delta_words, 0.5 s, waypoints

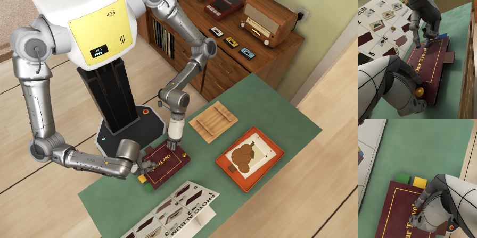R -106 1052 340, 67 70 24, -66 71 -24, 10, tips 16 32 134, 16 70 136, 7 47 80, -11 44 71. L -18 1058 475, -2 100 1, 9 -1 100, 36, tips 14 -24 134, 25 -77 136, 7 -77 135, -11 -44 71. Base. Camera 1108, 1 87 49, 100 -1 0

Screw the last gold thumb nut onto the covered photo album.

R left 1 down 6 tipaway 0 open 12t500501500i497524501m499500499r500500500 L near 1 ccw 63 tipright 1 open 1t500500500i500500500m500500500r500500500 B500500500
